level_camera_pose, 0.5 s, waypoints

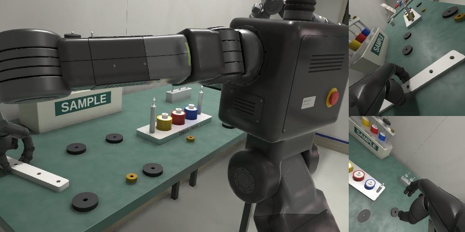R 252 139 1155, 0 100 1, -83 0 56, 48, tips 15 15 125, 24 78 126, 6 79 125, -10 40 66, -22 40 59. L -372 405 650, 0 100 0, -42 0 -91, 28, tips 15 -24 124, 24 -67 125, 6 -67 125, -10 -40 59, -21 -40 53. Base. Camera 1272, 3 35 94, 100 -9 0
R563535539500600501417500556048t500500500i500500500m500500500r500500500l500500500 L407601413500600500458500409028t500500500i500500500m500500500r500500500l500500500 B500500500

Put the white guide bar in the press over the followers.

R563535539500600501417500556049r500500499l500500499 L407600413500600500458500409014t503471490i498515496m500514495r499498497l500498498
